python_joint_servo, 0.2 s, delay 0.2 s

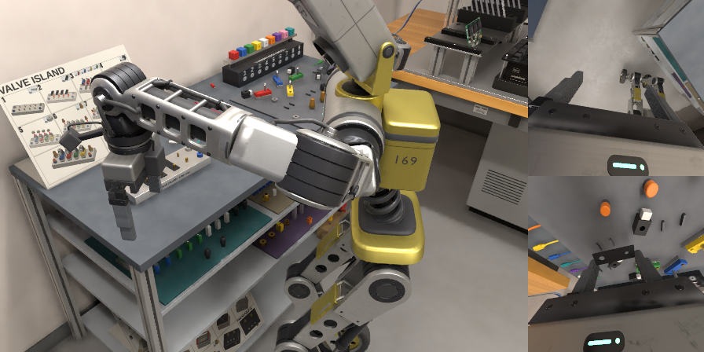R joints 108 121 -99 61 -96 69 158, 107 -802 81, 27 -28 -92, 62 78 -6, 63. L joints -15 124 29 95 124 -97 20, 384 383 317, 0 0 -100, 0 -100 0, 110. Torso joints 381. Base. Camera 103 933 805, 12 -80 -59, -99 -15 1
right.servo_j([1.884, 2.113, -1.721, 1.073, -1.677, 1.213, 2.759])
right.gripper.move(0.063)
left.servo_j([-0.253, 2.169, 0.499, 1.651, 2.165, -1.690, 0.345])
left.gripper.move(0.110)
torso.move(0.381)
base.move(0.000, 0.000, 0.000)

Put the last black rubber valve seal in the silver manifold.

right.servo_j([1.759, 2.180, -1.686, 1.511, -1.749, 1.263, 2.544])
right.gripper.move(0.057)
left.servo_j([-0.253, 2.170, 0.500, 1.649, 2.166, -1.691, 0.344])
